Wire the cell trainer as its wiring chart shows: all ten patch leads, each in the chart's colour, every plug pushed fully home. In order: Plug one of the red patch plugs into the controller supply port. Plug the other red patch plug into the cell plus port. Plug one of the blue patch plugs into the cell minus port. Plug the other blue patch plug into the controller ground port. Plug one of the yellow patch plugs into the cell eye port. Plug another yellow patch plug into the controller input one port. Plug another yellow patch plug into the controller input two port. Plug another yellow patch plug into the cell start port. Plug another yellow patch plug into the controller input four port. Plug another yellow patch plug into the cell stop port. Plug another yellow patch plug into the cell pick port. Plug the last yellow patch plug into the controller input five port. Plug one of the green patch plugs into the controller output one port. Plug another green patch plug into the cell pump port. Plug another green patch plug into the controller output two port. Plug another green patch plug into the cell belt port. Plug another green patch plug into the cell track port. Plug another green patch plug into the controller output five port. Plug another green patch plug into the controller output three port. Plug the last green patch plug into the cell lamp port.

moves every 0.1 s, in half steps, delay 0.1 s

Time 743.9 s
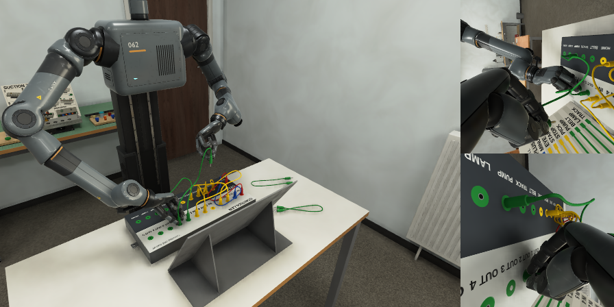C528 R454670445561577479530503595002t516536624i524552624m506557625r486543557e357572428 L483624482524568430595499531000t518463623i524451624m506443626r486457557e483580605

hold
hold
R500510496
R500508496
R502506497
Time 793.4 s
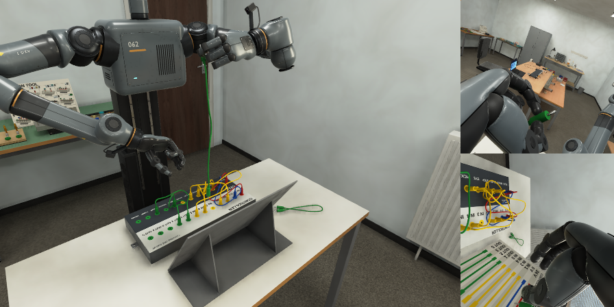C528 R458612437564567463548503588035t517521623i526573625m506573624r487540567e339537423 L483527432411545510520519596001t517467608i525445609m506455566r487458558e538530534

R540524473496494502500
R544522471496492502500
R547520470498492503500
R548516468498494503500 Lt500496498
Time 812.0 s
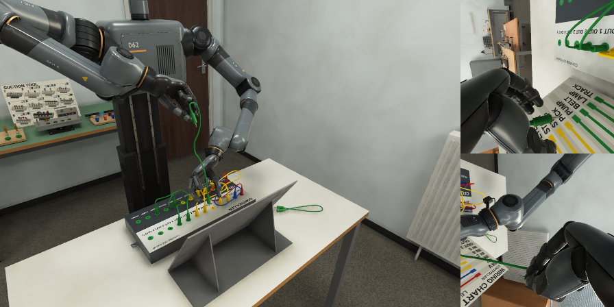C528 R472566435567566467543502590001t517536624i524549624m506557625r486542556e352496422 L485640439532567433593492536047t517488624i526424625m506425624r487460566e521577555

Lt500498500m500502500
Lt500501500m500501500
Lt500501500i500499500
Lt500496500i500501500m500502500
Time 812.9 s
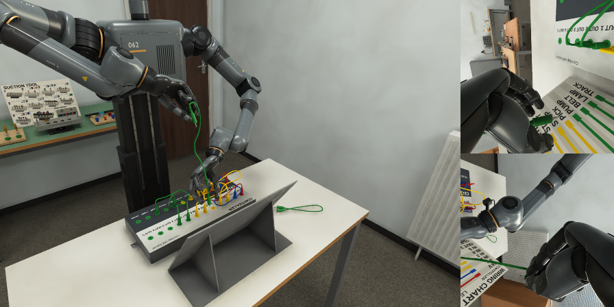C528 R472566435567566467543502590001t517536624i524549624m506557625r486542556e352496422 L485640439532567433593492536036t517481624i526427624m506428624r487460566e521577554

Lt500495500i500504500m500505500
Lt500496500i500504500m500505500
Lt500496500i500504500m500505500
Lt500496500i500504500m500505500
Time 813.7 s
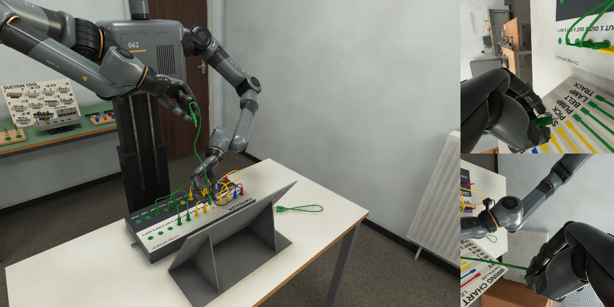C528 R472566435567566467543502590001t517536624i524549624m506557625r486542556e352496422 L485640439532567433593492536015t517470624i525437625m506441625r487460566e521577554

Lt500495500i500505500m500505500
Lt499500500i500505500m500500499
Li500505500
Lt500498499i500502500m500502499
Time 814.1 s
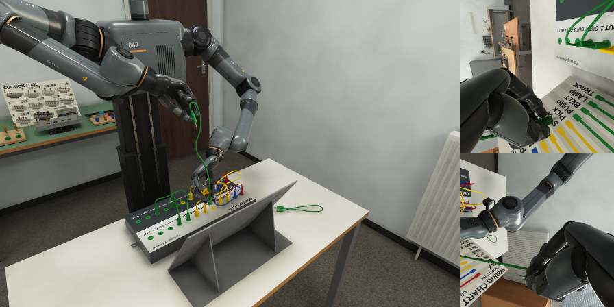C528 R472566435567566467543502590001t517536624i524549624m506557625r486542556e352496422 L485640439532567433593492536008t517468624i524443625m506444625r487460566e521577554

Lt501492498i500501499m500504499
Lt501488497i500503498m500506498r500500497
Lt501490498i500502499
Lm500505498r500500497
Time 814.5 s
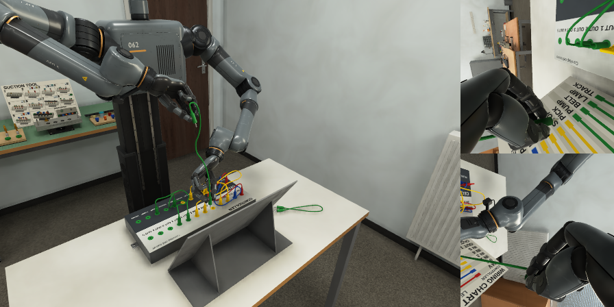C528 R472566435567566467543502590001t517536624i524549624m506557625r486542556e352496422 L485640439532567433593492536006t517467624i524444624m506444625r487460566e521577554

Lr500500497
Li500503499r500500497
Lr500500497
Lt500491497r500500497
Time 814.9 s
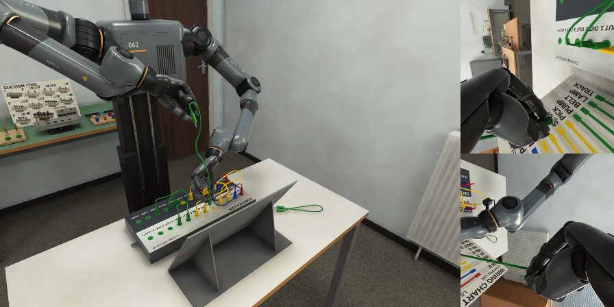C528 R472566435567566467543502590001t517536624i524549624m506557625r486542556e352496422 L485640439532567433593492536006t517466624i524443625m506444625r487460561e521577554

hold
R497500498 L501500503i500504499r500499498
R484506492504502505500e492498505 L503494514m500506498
R468514487506502513500 L504490528501502503500r500499499
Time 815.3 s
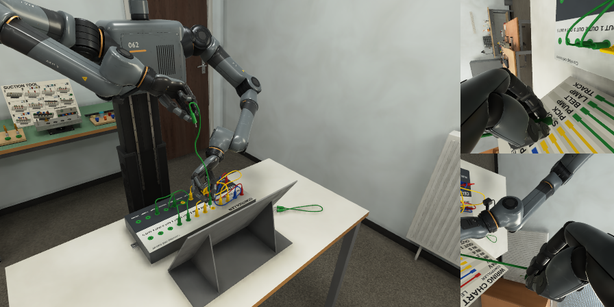C528 R472566435567566467543502590001t517536624i524549624m506557625r486542556e352496422 L485640439532567433593492536005t517466624i524444625m506444625r487459558e521577554

R453524481507500519500e487490513 L504486540500502504500t501490498r500499499
R445534478510500522500 L504486547499504506500t501489497r500499499
R441542478512500526500 L502486550499504506500i500504498m500506497r500499499
R444546477512500526500 L497486547499504506500m500507497e513474541
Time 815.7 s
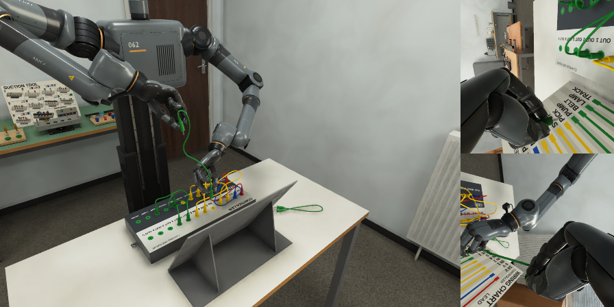C528 R463572431558576470544502590000t517536624i524549624m506557625r486542556e349495424 L486637447529568432594495534005t517466624i524444625m506444625r487458557e524572561

R448552477513500529500e499514494 L485488547499504506500
R453554481513500529500e507516488 L477488542
R457556485510500525500 L470490538499502502500
R461560488507500519500e506522487 L466494536
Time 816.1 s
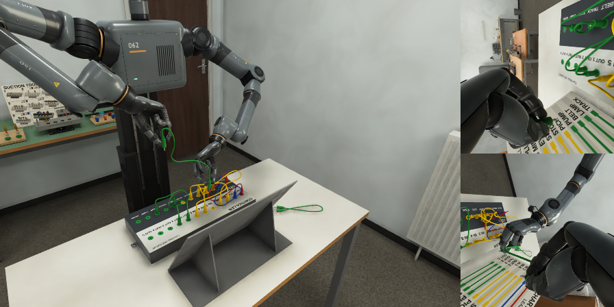C528 R451583427541588478543502590000t517536624i524549624m506557625r486542556e348498423 L483634457525568431595498532004t517466624i524445624m506444625r486457557e526567569

R463564491504500509500 L461496533
R465568492e489540491 L456494529
R466568493e488542493 L453494527
R466570493500500500500e491542492 L454496526
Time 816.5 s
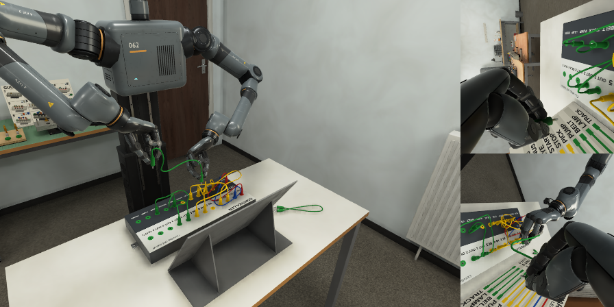C528 R443597425534592481543503590000t517536624i524549624m506556625r486542556e348504421 L475633464524568430595499531004t517466624i524445624m506444625r486457557e523569575

R474570496 L459498517
R479574499e502542489 L466500510
R486574501 L475500506
R487572502 L483498504
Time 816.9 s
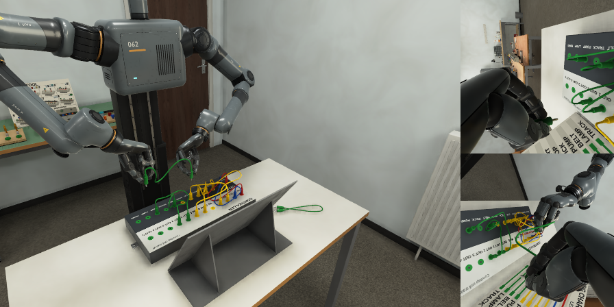C528 R437613424534592481543503590000t517536624i524549624m506556625r486542556e347513419 L466633468524568430595499531004t517466624i524445624m506444625r486457557e515575581

R488572504 L489496503
R489576507
R493576507
R496576507
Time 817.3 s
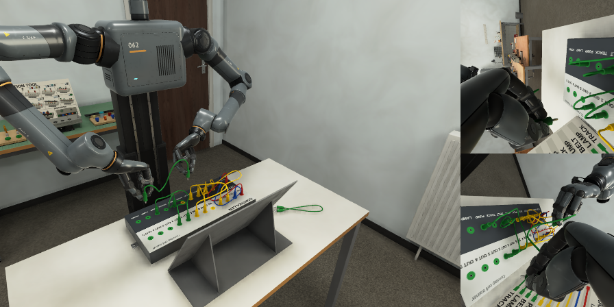C528 R434629425534592481543503590000t517536624i524549624m506556625r486542556e350522416 L463632469524568431595499532004t517466624i524445624m506444625r486457557e513577582

R494578506
R494576506
R496576507
R496574507
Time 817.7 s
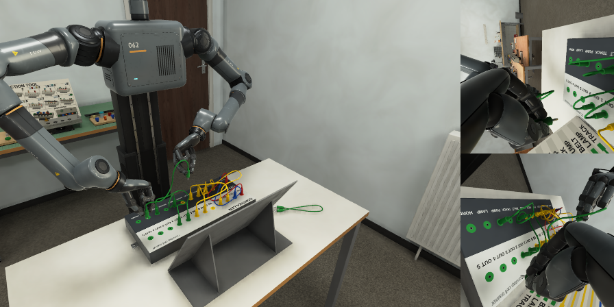C528 R433646426534592482543502590000t517536624i524549624m506556625r486542556e354535415 L464632469524568431595499532004t517466624i524445624m506444625r486457557e513577582

R496564507
R500554504
R501542503
R502528501
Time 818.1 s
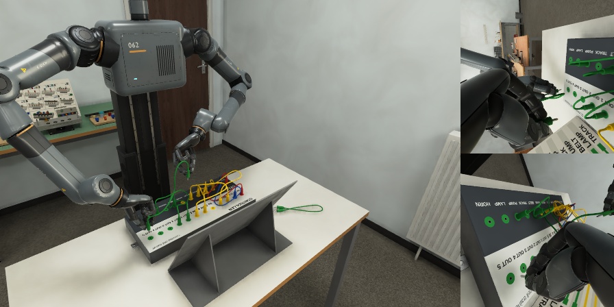C528 R432660427534592481543502590000t518536624i524549624m506556625r486542556e356547416 L463632469524568431595499532004t517466624i524445624m506444625r486457557e513577582

R500514500
hold
hold
hold
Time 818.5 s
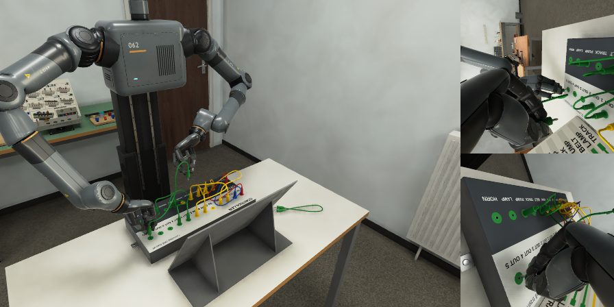C528 R433665427534592481543503590000t518536624i524549624m506556625r486542556e357550416 L464632469524568431595499532004t517466624i524445624m506444625r486457557e513577582

R503500499494498501500
R503502499492496502500
R503502502490494501500
R502500504490494501500
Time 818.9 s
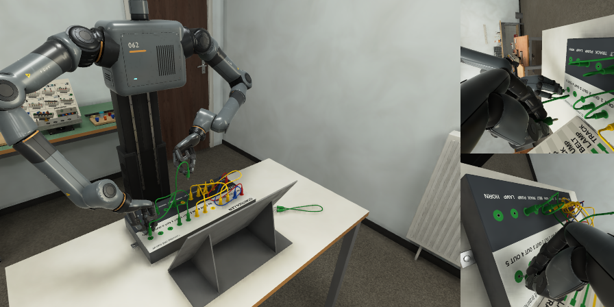C528 R433665427534592478541507591000t518536624i524549624m506556625r486542556e358550416 L464632469524568431595499532004t517466624i524445624m506444625r486457557e513577582

R502500501
hold
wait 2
R498500499
R497502501
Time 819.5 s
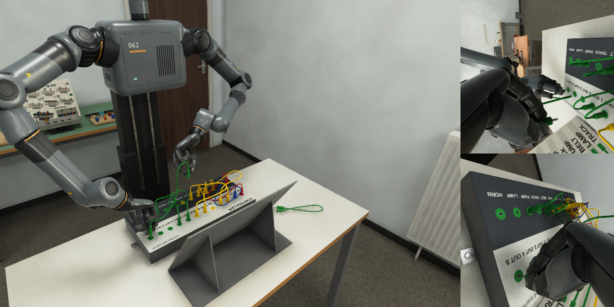C528 R433665427534591476539510591000t518536624i524549624m506556625r486542556e358549416 L463632469524568431595499532004t517466624i524445624m506444625r486457557e513577582

R497504501
hold
R500502500
R500504500
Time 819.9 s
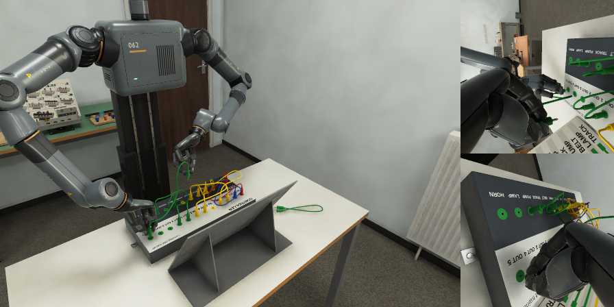C528 R433666427534591476539510591000t518536624i524549624m506556625r486542556e358550416 L464632469524568431595499532004t517466624i524445624m506444625r486457557e513577582

R500504500
R500504500
R500506500
R499506502
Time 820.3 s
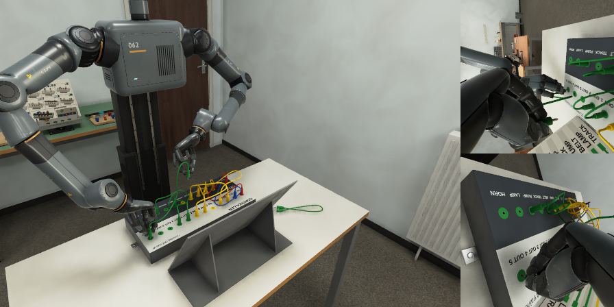C528 R433667427534591476539510591000t518536624i524549624m506556625r486542556e358550416 L464632469524568431595499532004t517466624i524445624m506444625r486457557e513577582

hold
hold
hold
Rt501515495i500494498m500491496r500500501
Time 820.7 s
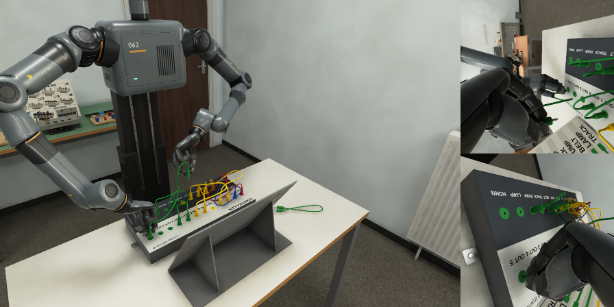C528 R433667427534591476539510591000t518536624i524549624m506556625r486542556e358551416 L463632469524568431595499532004t517466624i524445624m506444625r486457557e513577582

Rt502524490i499490496m500487494
Rt502525489i499489495m500486493
R500504500
Rr500500499
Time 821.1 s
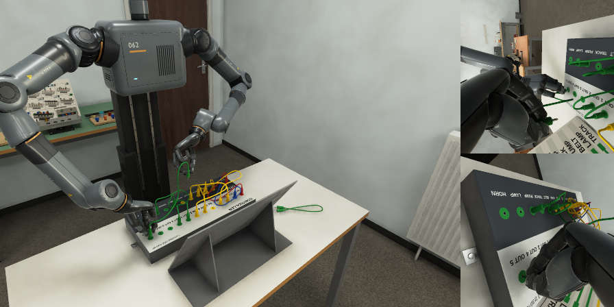C528 R433667427534591476539510591000t518537623i524547623m506556625r486542557e358551416 L464632469524568431595499532004t517466624i524445624m506444625r486457557e513577582

R500506500
R500510500
R500512500
R498512499
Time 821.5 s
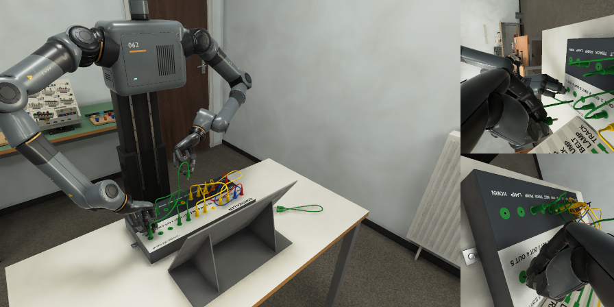C528 R433668428534591476539510591000t517538623i523547623m506556625r486542556e359552416 L463632469524568430595499531004t517466624i524445624m506444625r486457557e513577582

R501512498
R501512498
R501514498
R501516498
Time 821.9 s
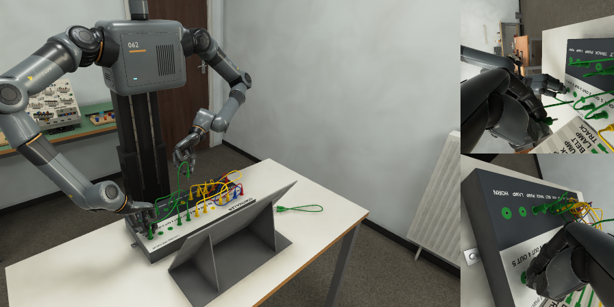C528 R433668428534591475539510591000t517538623i523547623m506556625r486542556e359552417 L463632469524568430595499531004t517466624i524445624m506444625r486457557e513577582

R502518497
R502520497
hold
R504512493
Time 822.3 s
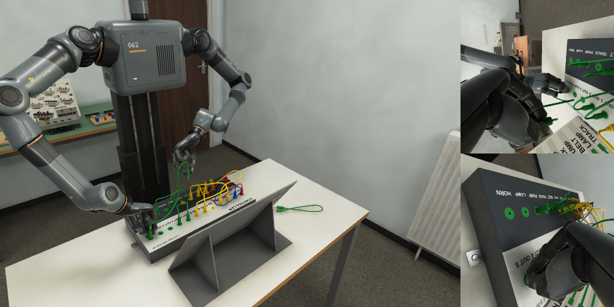C528 R433670428534591476539510592000t517538622i524547623m506555624r486542556e359554417 L463632469524568430595499531004t517466624i524445624m506444625r486457557e513577582

hold
hold
R504508493
R504506493
R505506491
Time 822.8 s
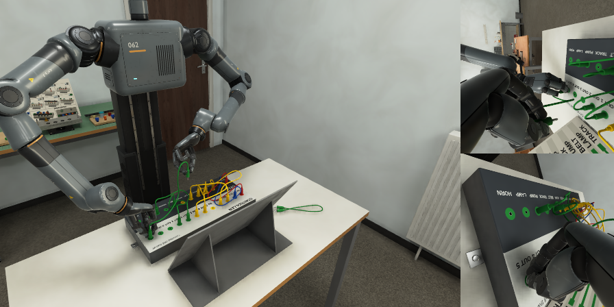C528 R432670428534591476539510591000t517538622i524548623m506555624r486542556e359554417 L463632469524568430595499531004t517466624i524445624m506444625r486457557e513577582

R505504491
hold
R507502493m500488494
Rt501515494i500496498m500493496r500500502
Rt500500499i501511502m500504499r500498506
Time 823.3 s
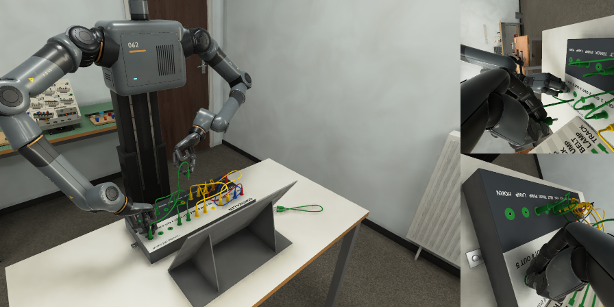C528 R432670428534591476539510592000t518538622i524548624m506555624r486542556e359554417 L463632469524568430595499532004t517465624i524445624m506444625r486457557e513577582

Rt499489501i502517501m500511500r500497507
Rt499487502m500512501r500498508
Rt498486502i501511500r500500508
Rt499494500i501508500m500503500r500501507
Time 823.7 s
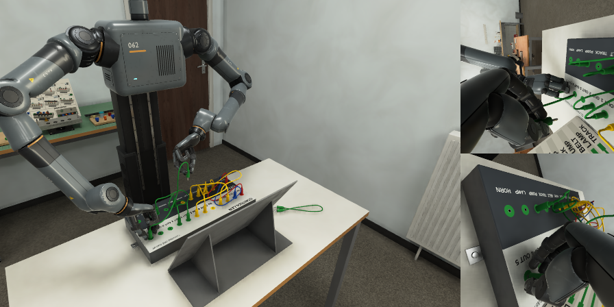C528 R433670427534591475539510591019t517529623i525562624m506566624r487539564e359554417 L464632469524568431595499532004t517465624i524445624m506444625r486457557e513577582

Rt500499500i501507501
Rt500501500i501506501
hold
hold
R499502502498502492500r500501500
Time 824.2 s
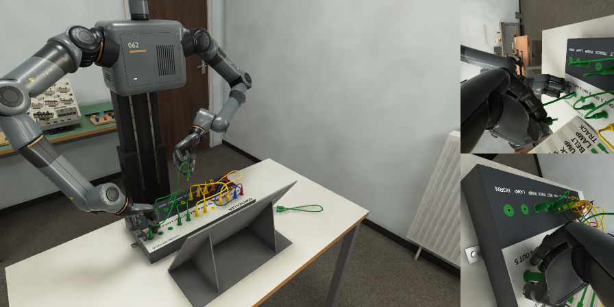C528 R433670427534591475539510591025t517526624i525567624m506567624r487540569e359553417 L463632469524568431595499532004t517465624i524445624m506444625r486457557e513577582

R498500503497502482500
R496500502498502477500r500500499
R496498502499502476500i500501500
R497498501498504477500i500498500
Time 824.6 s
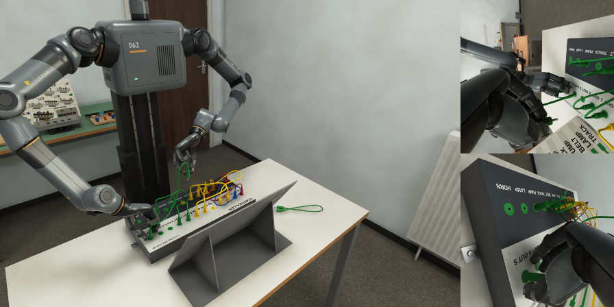C528 R433670428543586474541506591026t517526624i526570625m506567624r487541568e352558422 L464632469524568431595499531004t517465624i524445624m506444625r486457557e513577582

R500498500496504479500i500497500r500500499
R500498500497502486500
hold
hold
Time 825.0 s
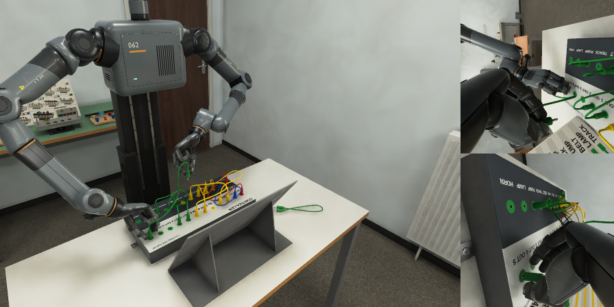C528 R433669428555579472544502590025t517526624i525568625m506567624r487541567e345562428 L463632469524568431595499531004t517465624i524445624m506444625r486457557e513577582

hold
R501500498
Rt500503500i500496500m500498501
Rt500505500i499494500m500496501
Rt500505500i499494500m500495500
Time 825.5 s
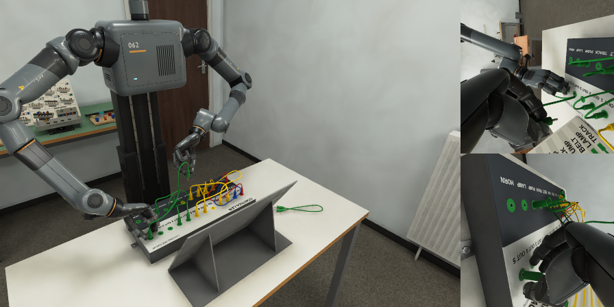C528 R433669427555579472544502590024t517527624i525567625m506567624r487541567e344563429 L464632469524568431595499532004t517465624i524445624m506444625r486457557e513577582

Rt500505500i499494500m500494500
Rt500505500i499494500m500494500
Rt500505500i499493500m500495500
Rt500499500i499493500m500494500
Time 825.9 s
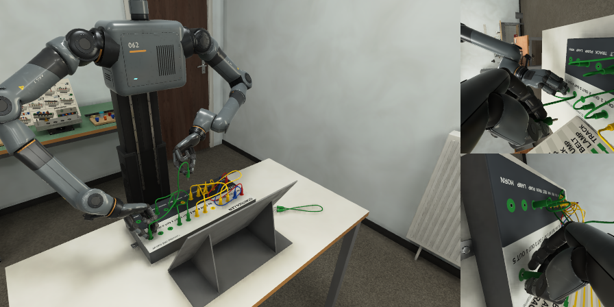C528 R433669427555579472544502590011t517532624i525559625m506560625r487541567e344563429 L464632469524568431595499532004t517465624i524445624m506444625r486457557e513577582

Ri500498499m500494499
Rt500503499i500496498m500499499
Rt501514496i499492497m500496497r500500498
Rt502523493i499488496m500493496r500500497
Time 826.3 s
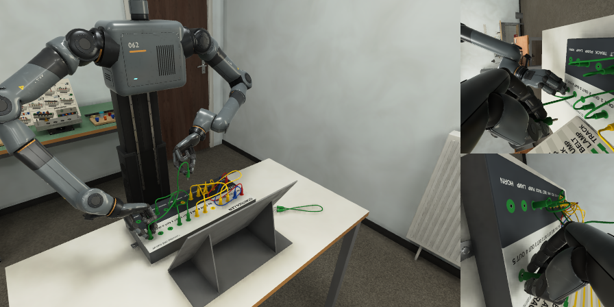C528 R433669427555579472544502590008t517531624i524555625m506555625r487541567e344563429 L464632469524568431595499532004t517465624i524445624m506444625r486457557e513577582

Rr500500497
Rr500500497
Rm500492496r500500497
Ri499487495r500500497
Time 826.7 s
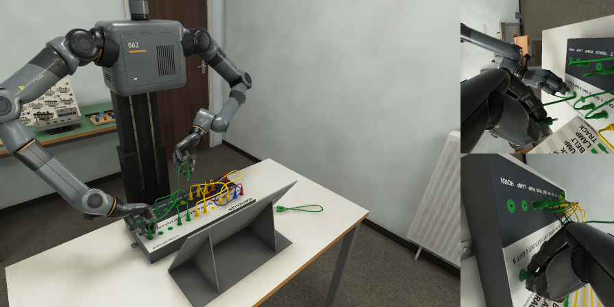C528 R433669427555579472544502590004t516535624i524555625m506556624r487541563e344563429 L463632469524568431595499531004t517465624i524445624m506444625r486457557e513577582

Rr500500497
hold
R501502498r500501497
R501504498
R501506498t503521492m500491496r500501498
R501508498t503524491i499486494m500490495r500501498
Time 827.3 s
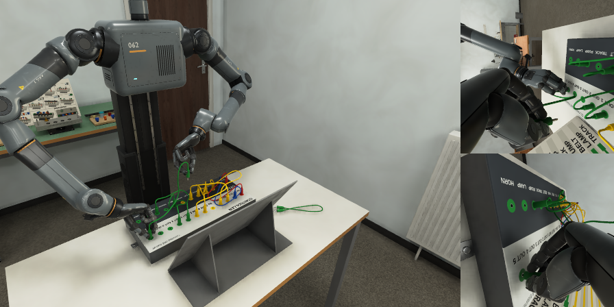C528 R433669427555579472544502590004t516534624i524555625m506556624r487541558e345563429 L463632469524568431595499531004t517465624i524445624m506444625r486457557e513577582

R501510498t504526490i499484494m500489495
R499512497500500500500t504527489m500488494r500501499
R499512497
R499514497i499484493
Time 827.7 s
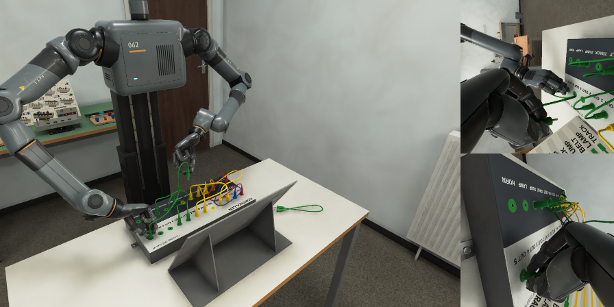C528 R433669427555578472544502590004t515535624i524554625m506555624r486543556e345563429 L463632469524568430595499531004t517465624i524445624m506444625r486457557e513577582

R501514498
R501514498
R501514498
hold
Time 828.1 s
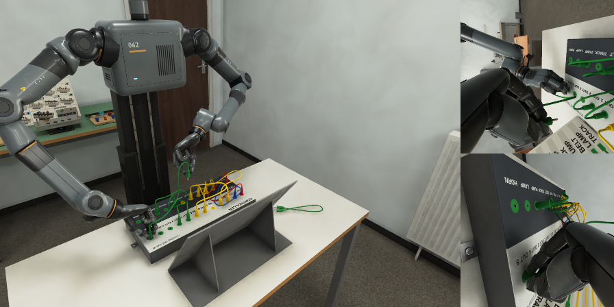C528 R433670428555578472544502590004t515534624i524554625m506555624r486543556e345564429 L463632469524568430595499531004t517465624i524445624m506444625r486457557e513577582

hold
R500510496
R500506496
R501502498
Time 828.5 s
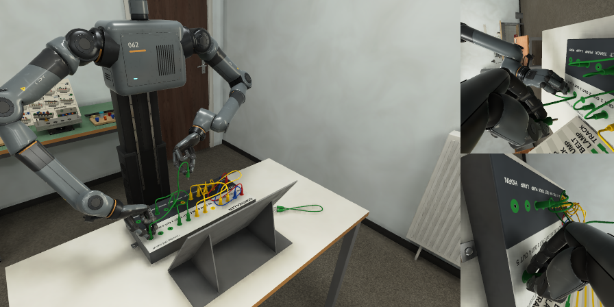C528 R433670428555578472544502590004t515534624i524554625m506555624r486543556e345564429 L463632469524568430595499531004t517465624i524445624m506444625r486457557e513577582

R501500498
R501498498
R501496498
Rt503520493i499491496m500494496r500499502
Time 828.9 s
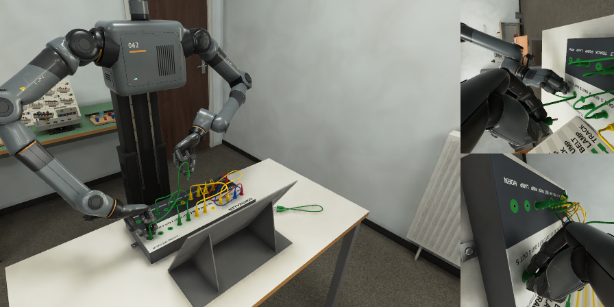C528 R433670428555579472544502590004t515534624i524554625m506555624r486543556e345564429 L463632469524568431595499532004t517465624i524445624m506444625r486457557e513577582

Rt502504498i501506500m500504499r500497506
Rt501493500i501511500m500511500r500499507
Rt501491500i501513500m500511500r500499508
Rt500490500i501509499
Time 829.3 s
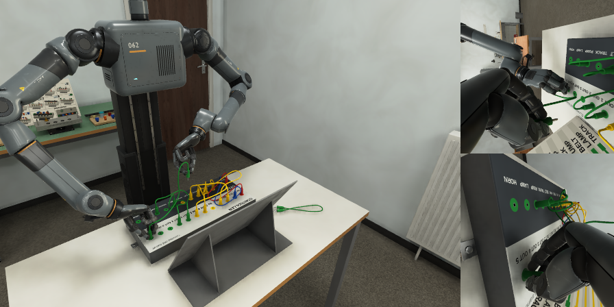C528 R433670427555579472544502590009t517534623i525560625m506560624r487541561e345563429 L463632469524568431595499532004t517465624i524445624m506444625r486457557e513577582

Rt500496500i500504499m500503500
Ri500500499
Rt500501500i500499500
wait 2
R500502500
Rt500502500i500498500m500498500
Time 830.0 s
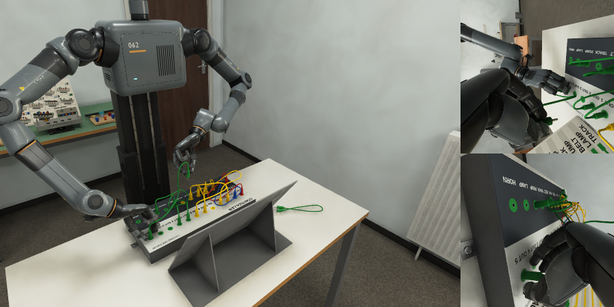C528 R433670427555579472544502590024t517526623i525567624m506568624r487540566e345563429 L464632469524568431595499532004t517465624i524445624m506444625r486457557e513577582

Rt500504500i500496500m500496500
Rt500504500m500496500
Rt500504500i500496500m500496500
Rt500504500i500496500m500496500
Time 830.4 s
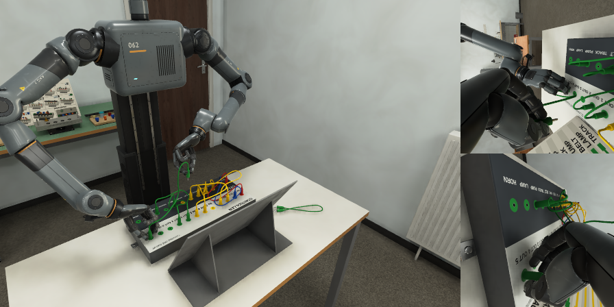C528 R433670427555579472544502590018t517529623i525564624m506564624r487540566e345563429 L464632469524568431595499532004t517465624i524445624m506444625r486457557e513577582

Ri500496500m500496500
Rt500504500i500496500m500495500
Rt500499500i500496500m500495500
Ri500496500m500495500
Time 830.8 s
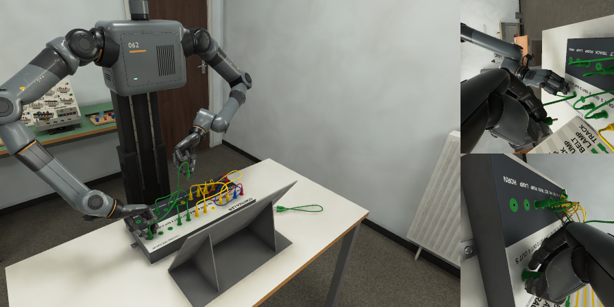C528 R433670427555579472544502590010t517533624i525559624m506559624r487540566e345563429 L463632469524568431595499531004t517465624i524445624m506444625r486457557e513577582

Ri500495500m500495500
Rt500501500i500499500m500499500
Rt501512497i500496498m500496497r500500499
Rt502522493i499491496m500491495r500500497
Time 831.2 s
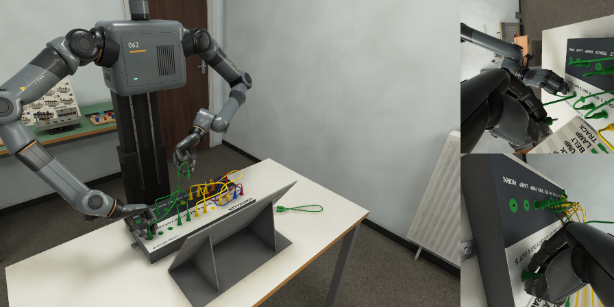C528 R433670428555579472544502590008t517531624i524556625m506555625r487540566e345563429 L464632469524568431595499532004t517465624i524445624m506444625r486457557e513577582

Rt503527490i499487495m500488494
Rr500500497
Rt503525490r500500497
Rt503526490i499487495m500488494
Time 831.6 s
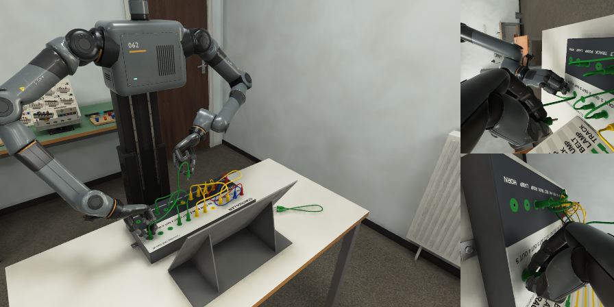C528 R433670427555579472544502590004t517535623i524555624m506555624r487541563e345563429 L463632469524568431595499531004t517465624i524445624m506444625r486457557e513577582

Rr500500497
R501502498
R501506498t503526489i499486494m500487493r500501497
R502508501
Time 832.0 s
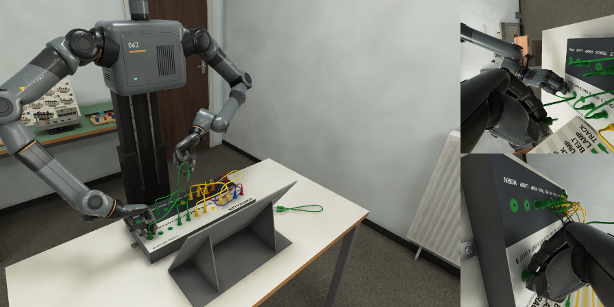C528 R433670427555579472544502590003t517535623i524555625m506555625r487541560e345563429 L463632469524568431595499531004t517465624i524445624m506444625r486457557e513577582

R502510501
R501514498r500501498
R501514498
hold
